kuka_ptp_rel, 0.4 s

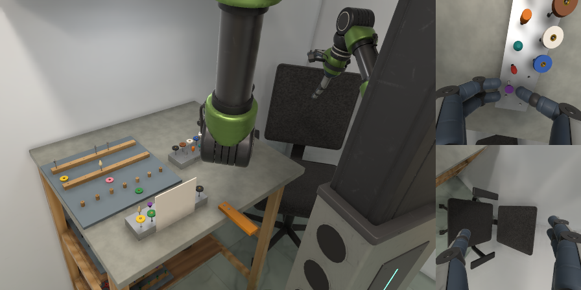R joints 15 -16 141 3 -115 4, 430 -311 260, 73 -20 -65, 61 -23 76, 126, tips 0 -75 146, 12 74 147, -12 74 147. L joints -34 2 89 -36 -71 -115, 474 30 38, 0 0 -100, 91 42 0, 21, tips 0 19 130, 12 -19 131, -12 -18 130. Torso joints 784. Base. Camera -324 471 629, 72 -42 -55, -45 -89 9

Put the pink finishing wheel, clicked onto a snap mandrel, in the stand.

L: PTP_REL {A1 1.48, A2 -1.42, A3 6.62, A4 0.71, A5 -4.65, A6 -2.61}
L: GRIP(21.9)
L: SET_thumb({thumb_x 0.0, thumb_y 0.9, thumb_z 0.1})
